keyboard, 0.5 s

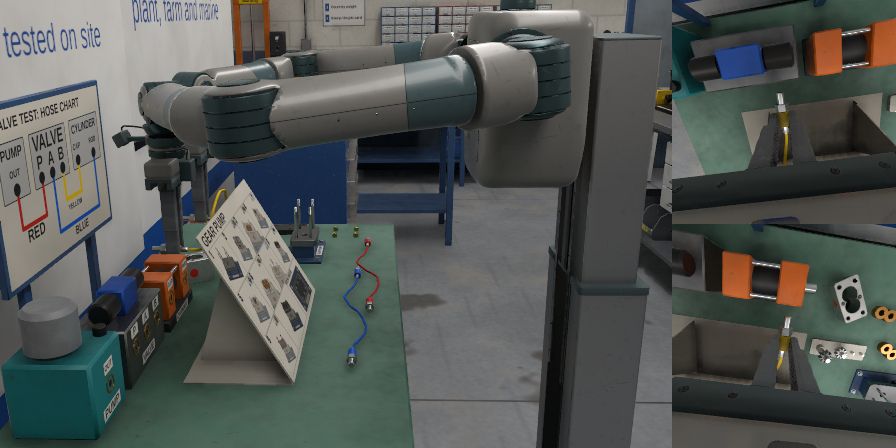R -290 399 1425, 0 100 0, 5 0 100, 15. L -301 399 1218, 0 100 0, 5 0 100, 15. Base. Camera 607, 0 29 96, 100 2 0

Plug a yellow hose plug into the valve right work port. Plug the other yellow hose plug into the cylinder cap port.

R> a1 f44 x15 L> d1 f43 s1 x15
